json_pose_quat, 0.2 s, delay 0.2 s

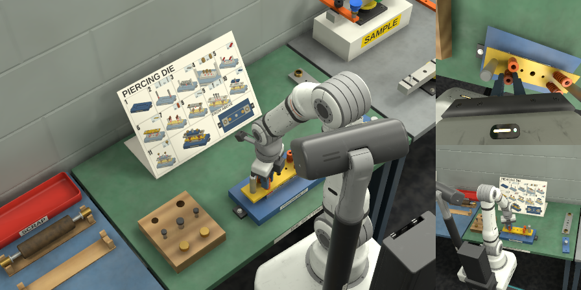R 356 11 96, 0 0 -100, 46 -89 0, 18. Base. Camera -519 674 1556, 56 -33 -76, -55 -83 -5
{"arm": {"position": [0.356, 0.011, 0.096], "rotation": [0.001, 0.972, 0.236, 0.001], "gripper": 0.018}, "base": [0.000, 0.000, 0.000]}

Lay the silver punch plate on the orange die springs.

{"arm": {"rotation": [0.001, 0.972, 0.236, 0.000], "gripper": 0.033}}
